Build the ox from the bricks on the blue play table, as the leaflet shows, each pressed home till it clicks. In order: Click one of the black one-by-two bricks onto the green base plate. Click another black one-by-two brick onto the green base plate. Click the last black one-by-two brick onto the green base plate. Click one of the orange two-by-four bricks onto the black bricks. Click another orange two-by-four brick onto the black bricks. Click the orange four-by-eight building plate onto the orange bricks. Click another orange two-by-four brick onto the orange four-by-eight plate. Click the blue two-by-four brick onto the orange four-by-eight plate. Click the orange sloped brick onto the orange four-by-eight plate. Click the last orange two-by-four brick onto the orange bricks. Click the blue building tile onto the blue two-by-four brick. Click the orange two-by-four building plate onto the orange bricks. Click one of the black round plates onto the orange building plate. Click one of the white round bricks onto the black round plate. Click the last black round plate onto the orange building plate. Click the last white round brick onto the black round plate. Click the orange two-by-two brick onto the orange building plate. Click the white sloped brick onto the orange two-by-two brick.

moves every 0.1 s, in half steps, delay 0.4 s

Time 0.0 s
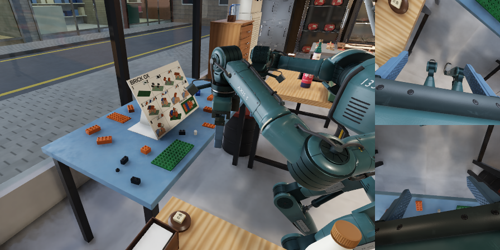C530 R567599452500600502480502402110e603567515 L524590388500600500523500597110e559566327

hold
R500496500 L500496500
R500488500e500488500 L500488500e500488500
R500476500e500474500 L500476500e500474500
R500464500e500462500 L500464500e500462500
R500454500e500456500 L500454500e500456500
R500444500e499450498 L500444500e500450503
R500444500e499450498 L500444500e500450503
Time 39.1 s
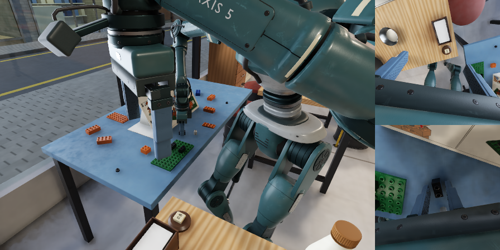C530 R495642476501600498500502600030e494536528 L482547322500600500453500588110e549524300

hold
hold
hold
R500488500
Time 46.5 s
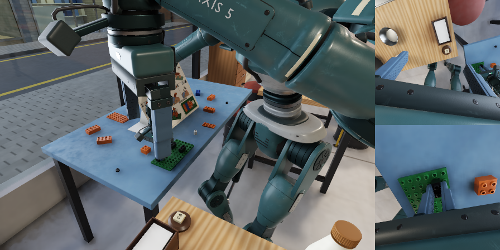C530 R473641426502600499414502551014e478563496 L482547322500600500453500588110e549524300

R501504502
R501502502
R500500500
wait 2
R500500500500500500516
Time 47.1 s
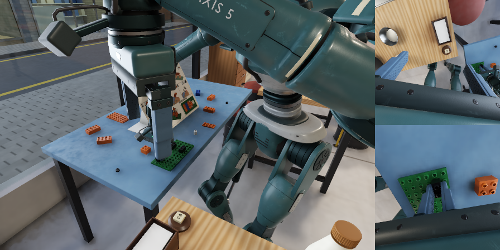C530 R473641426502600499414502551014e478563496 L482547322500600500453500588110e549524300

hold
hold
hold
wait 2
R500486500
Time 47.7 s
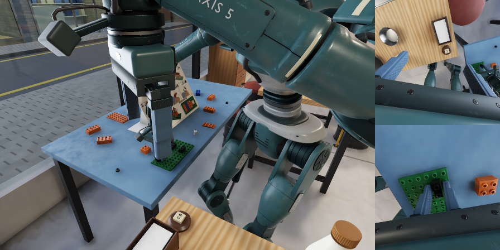C530 R473641426502600499414502551030e478563496 L482547322500600500453500588110e549524300

R500470500
R497448500e487474510
R497430500
R499416498
R502412496
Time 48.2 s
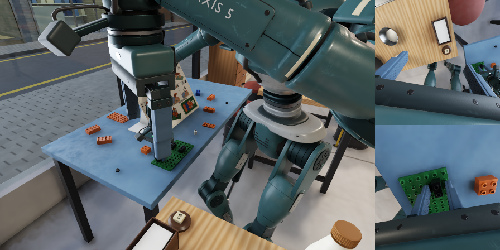C530 R473640426502600500414502551030e478562496 L482547322500600500453500588110e549524300

R502410499
R501408502
R499408511
R496414521
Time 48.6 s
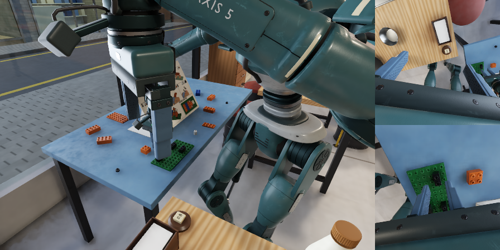C530 R473624426502600499414502552030e475555499 L482547322500600500453500588110e549524300

R491422540502502499500
R486430557
R483434566500504500500
R482436568
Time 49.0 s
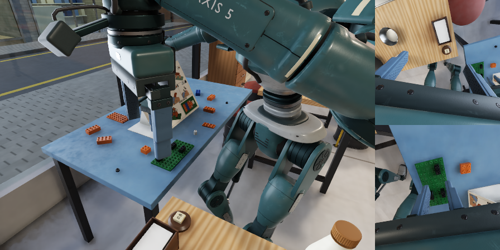C530 R473604427502600499414502552030e474547503 L482547322500600500453500588110e549524300

R483438569502502499500
R481438570502502499500
R481440570500504500500
R481446573500504500500
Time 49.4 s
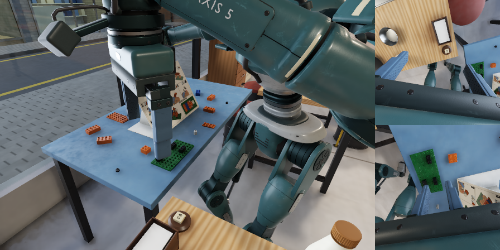C530 R470589439501600499415502553030e479536515 L482547322500600500453500588110e549524300

R482460580
R479476587502502499500
R482490590
R482496590500504500500e570462531
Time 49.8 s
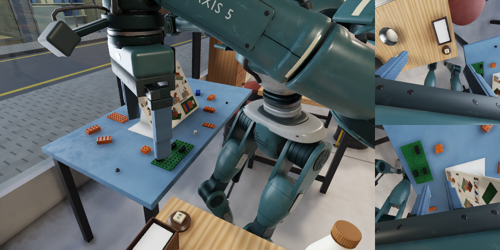C530 R466576454502600499417502555030e490524527 L482547322500600500453500588110e549524300

R480498592
R479498593
R480500592502502499500
R478496588
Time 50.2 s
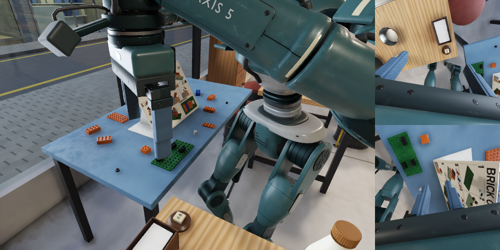C530 R462572472502600500417502556030e505514535 L482547322500600500453500588110e549524300

R479496590500502500500
R480496592501502502500
R480496592501504502500
R479496590
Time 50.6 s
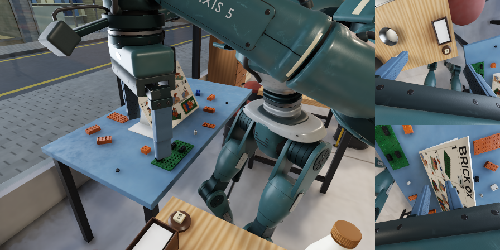C530 R459571489502600499418502558030e514509538 L482547322500600500453500588110e549524300

R479498590500502500500
R481500589
R481500589502502499500
R479500587503504500504e496508501
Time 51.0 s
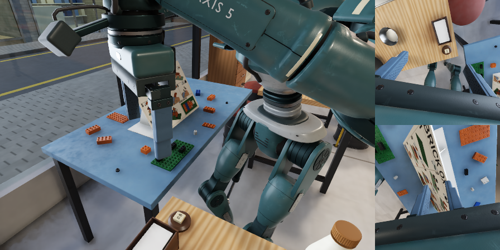C530 R454570510502600499420502559030e522505539 L482547322500600500453500588110e549524300

R482500578
R486500564
R490500546500500500500
R493500531500500500504
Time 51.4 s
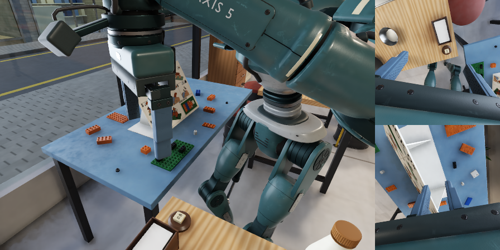C530 R450570529502600499420503560030e522505539 L482547322499600500453500588110e549524300

R497500515500500500504
R501500504500502500497
hold
hold
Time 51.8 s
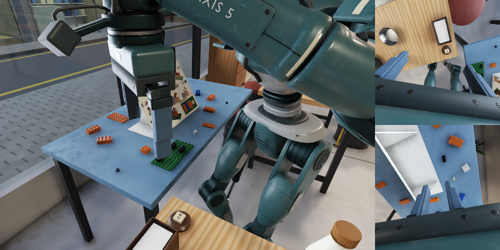C530 R447570541502600499421502561033e520506539 L482547322499600500453500588110e549524300

hold
hold
hold
B501499500
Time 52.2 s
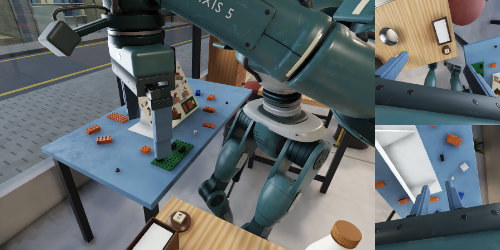C530 R447570542502600499421502562031e520506539 L482547322500600500453500588110e549524300

hold
R498500501
hold
hold
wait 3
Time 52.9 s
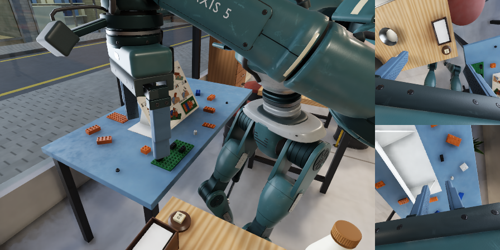C530 R446570543502600499421502562031e520506539 L482547322500600500453500588110e549524300

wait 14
Re499490498
Re495472494
Re490458487
Re488454484
Re486454483
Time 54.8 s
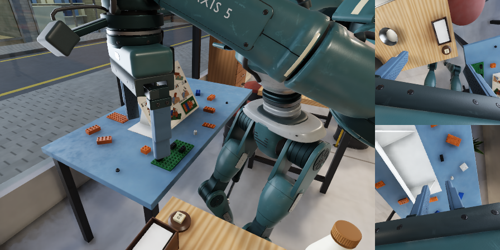C530 R446570543502600499421502562031e520506539 L482547322500600500453500588110e549524300

Re484452480
Re482454476
Re480456475
Re479458473
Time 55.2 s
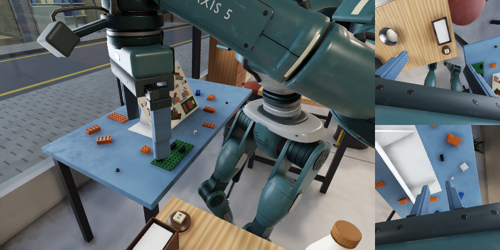C530 R446570543502600499421502562031e518497536 L482547322500600500453500588110e549524300

Re477458470
Re474460470
Re473464468
Re471468467
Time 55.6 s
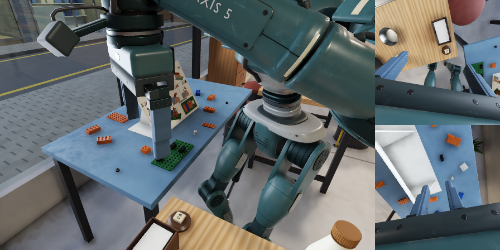C530 R446570543502600499421502562031e513487531 L482547322500600500453500588110e549524300

Re470470465
Re469472463
Re469476463
Re468480462
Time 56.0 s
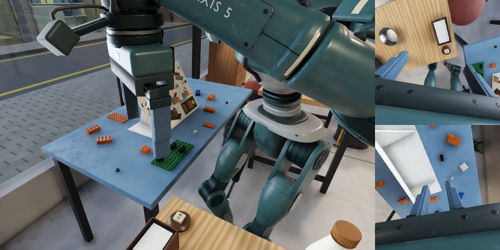C530 R446570543502600499421502562031e508480524 L482547322500600500453500588110e549524300

Re468482462
Re473488468
hold
hold
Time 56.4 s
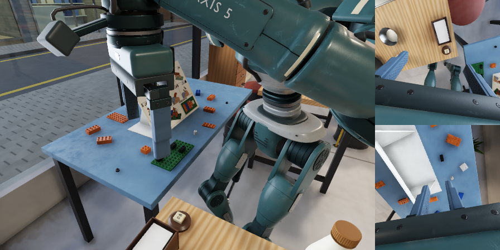C530 R446570543502600499421502562031e501474516 L482547322500600500453500588110e549524300

hold
L500502500
R500498500e502504496 L500508500e500508500
Re505508493 L500518500e500518500
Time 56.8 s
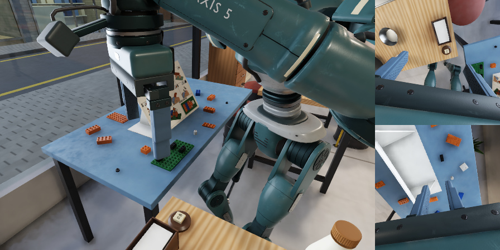C530 R446570543502600499421502562031e497473512 L482547322500600500453500588110e549524300

Re508514491 L500526500e500528500
Re511518491 L500532500e500534500
Re511520491 L500536500e500536500
Re511520491 L500534500e500534500
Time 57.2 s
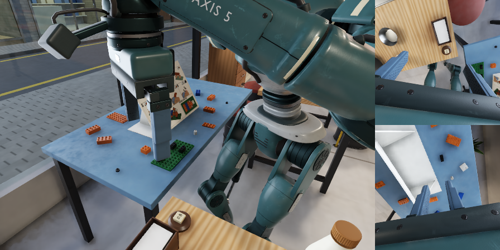C530 R446570543502600499421502562031e498473511 L482549322500600500453500588110e549525300

R500500500e509520493 L500530500e500530500
R500502500e506516495 L500524500e500524500
L500514500
hold
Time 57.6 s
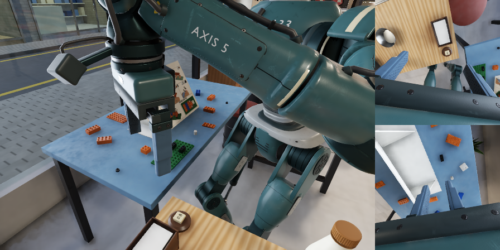C530 R446570543502600499421502562031e500477509 L482557322500600500453500588110e549533300

hold
hold
hold
hold
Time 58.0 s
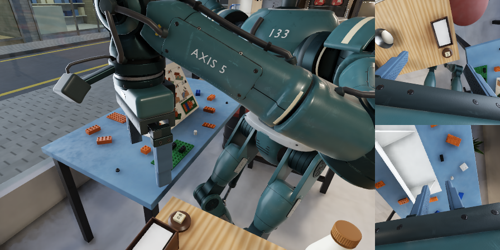C530 R446570543502600499421502562031e501479509 L482560322500600500453500588110e549536300

R503500500 B499499502
R504500502500502500500 B497499504
R504500505 B496499506
R507500505500504500500 B495498507
R507500505500504500500 B494497509
R508500507500504500500 B493497510
R510500510500504500500 B492497512
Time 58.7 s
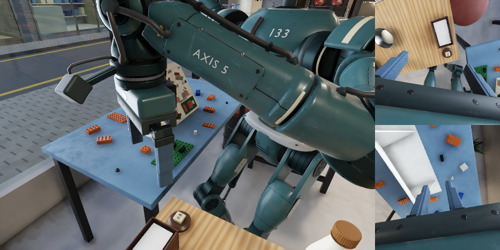C530 R446570543502600499421502562031e501479509 L483560322500600500453500588110e550536300

R512500509500506500500 B491497513
R512500509500506500500 B491496515
R513500510500506500500 B490496516
R513500513500506500500 B489495518
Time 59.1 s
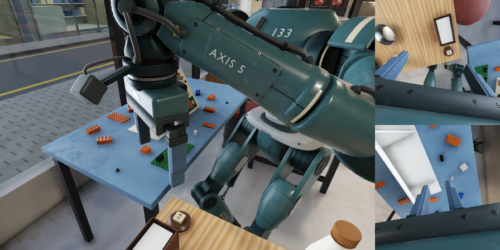C530 R446570543502600499421502562031e501479510 L488560322500600500450500587110e556536302

R515500513500508500500 B487495519
R515500513500508500500 B487494520
R515500513500508500500 B486494520
R515500513500508500500 B486494521
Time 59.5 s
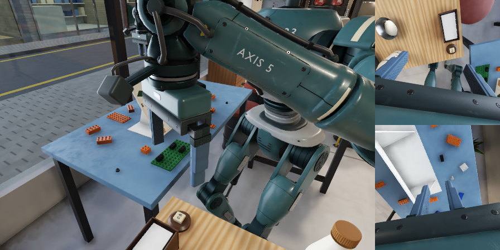C530 R446570542502600499421502562031e501479510 L495560322500600500446500584110e564536305

R518500514500510500500 B485494522
R520500515500510500500 B485494523
R518500514500510500500 B484494524
R520502515500508500500 B484493524
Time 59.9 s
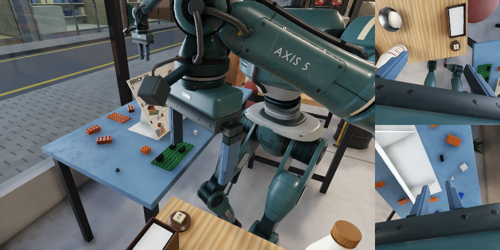C530 R446570542502600499421502562031e501478511 L503560322499600500442500582110e572536308

R520500515500508500500 B484493525
R519500518500510500500 B484493525
R518500516500510500500 B484493525
R520500515500510500500 B484493524
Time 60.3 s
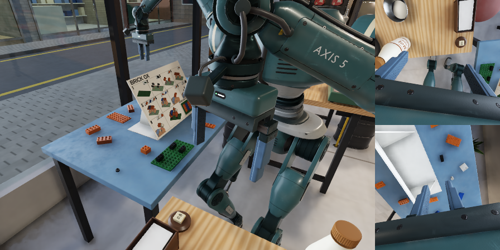C530 R446570542502600499422502562031e502477513 L516560323500600500436500577110e587536315

R520500515500510500500 L500500500 B484493524
R520500515502510499500 B484493524
R517500515500510500500e503498495 B484493524
R517500515500510500500 B485494524
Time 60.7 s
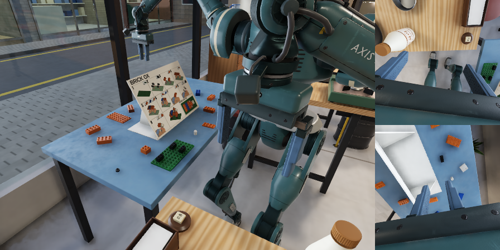C530 R446570542502600499421502562031e502477514 L526560325499600500431500573110e596536321

R518500514500508500500 B485494523
R518498514500508500500 B486494522
R517500515500508500500 B486494521
R515502513500508500500 B487495520
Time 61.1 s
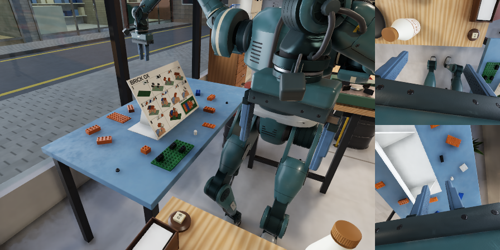C530 R445570542502600499421502562031e501476514 L539560328500600500426500567110e610536330

R514500512500508500500 B487495519
R514500512500508500500 B488495518
R511500511500506500500 B489495517
R510500510500506500500 B490496516
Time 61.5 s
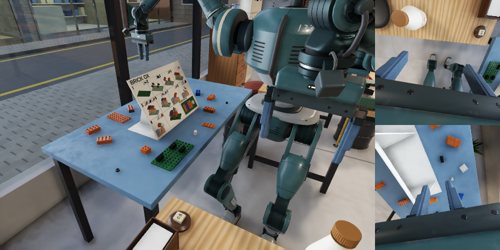C530 R445570542502600499421502562031e501475515 L547560330499600500422500563110e617536336

R511500507502506499500 B491496514
R511500507 B491497513
R508500507500504500500 B492497511
R508500507 B494497510
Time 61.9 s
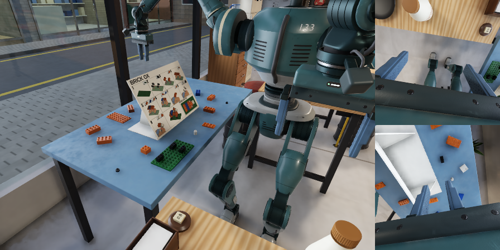C530 R445570542502600499421502561031e501474516 L557560334499600500419500558110e627536344

R507500505500504500500 B495498508
R505502503 B496498506
B497499504
B498499503
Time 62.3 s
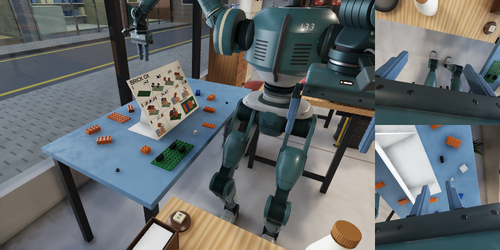C530 R445570541502600499421502561031e501474517 L562560336499600500416500555110e632536349

R500500500
hold
hold
R492508506
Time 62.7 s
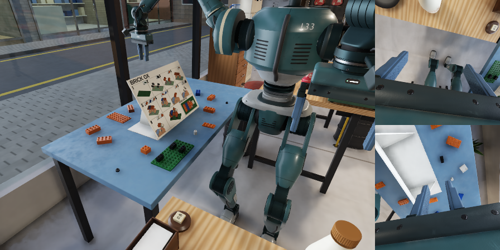C530 R445570541502600499421502561031e500474517 L564560337500600500416500554110e633536351

R483518514
R474534523
R468546527
R471562525500498500500
